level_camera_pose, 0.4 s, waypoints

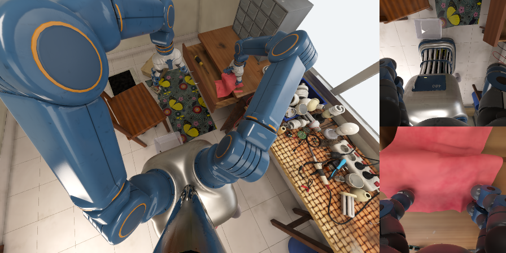R 290 654 605, 10 99 5, -31 -2 95, 73, tips 0 -50 116, 14 46 117, -15 46 118. L -84 425 404, 0 100 0, 93 0 36, 115, tips 0 72 116, 15 -71 117, -15 -71 117. Camera 812, 0 93 36, 100 0 0
R573663401510599505469498595073t500500500i500500500m500500500 L479606351500600500593500536115t500500500i500500500m500500500

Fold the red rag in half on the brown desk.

R569665400509599506469498595073t500502500i504503501
